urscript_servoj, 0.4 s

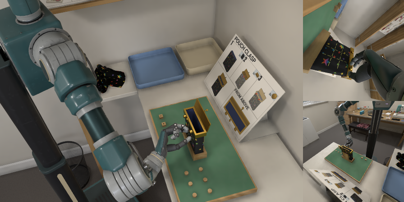R joints -5 61 -67 90 67 76 -101, 372 -300 175, 94 -34 8, 31 92 25, 20, tips 15 29 124, 24 64 125, 6 64 125, -10 41 66, -22 39 59. Torso joints 906. Base. Camera -58 -823 1066, 34 61 -72, 82 -57 -9
servoj([-0.0846, 1.0693, -1.1716, 1.5743, 1.1644, 1.3219, -1.7712])
rq_move(202)
set_thumb([0.015, 0.029, 0.124])
set_index([0.024, 0.064, 0.125])
set_middle([0.006, 0.064, 0.125])
set_ring([-0.010, 0.041, 0.066])
set_little([-0.022, 0.039, 0.059])
set_torso([0.906])
set_base([0.000, 0.000, 0.0000])

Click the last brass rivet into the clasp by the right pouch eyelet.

servoj([-0.0904, 1.0679, -1.1714, 1.5812, 1.1633, 1.3238, -1.7791])
rq_move(203)
set_thumb([0.015, 0.030, 0.124])
set_ring([-0.010, 0.040, 0.066])
set_little([-0.021, 0.039, 0.059])
